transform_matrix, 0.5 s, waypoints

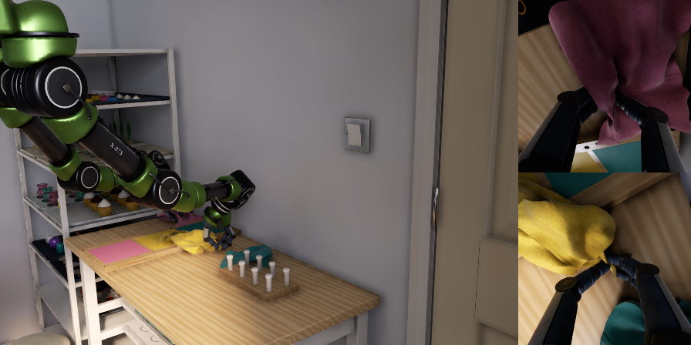R 630 50 800, 15 32 -94, 94 -35 3, 0, tips 0 -1 144, 12 10 148, -12 20 144. L 673 418 797, 0 -1 -100, 92 -39 0, 0, tips 0 13 143, 12 2 144, -12 2 145. Base. Camera -204 -1303 1383, 59 78 -21, 80 -60 -3
right matrix: 0.315 0.937 0.148 0.630 0.882 -0.347 0.320 0.050 0.351 0.030 -0.936 0.800; gripper: 0.000; thumb: 0.000 -0.001 0.144; index: 0.012 0.010 0.148; middle: -0.012 0.020 0.144
left matrix: 0.387 0.922 -0.002 0.673 0.922 -0.387 -0.009 0.418 -0.009 0.001 -1.000 0.797; gripper: 0.000; thumb: 0.000 0.013 0.143; index: 0.012 0.002 0.144; middle: -0.012 0.002 0.145
base: 0.000 0.000 0.000

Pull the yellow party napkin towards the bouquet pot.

right matrix: 0.326 0.934 0.145 0.630 0.883 -0.355 0.306 0.039 0.337 0.028 -0.941 0.797; thumb: 0.000 0.029 0.122; index: 0.012 -0.022 0.130; middle: -0.012 0.007 0.139
left matrix: 0.382 0.924 -0.001 0.673 0.924 -0.382 -0.003 0.424 -0.003 0.000 -1.000 0.798; thumb: 0.000 -0.014 0.127; index: 0.012 0.022 0.131; middle: -0.012 0.022 0.131
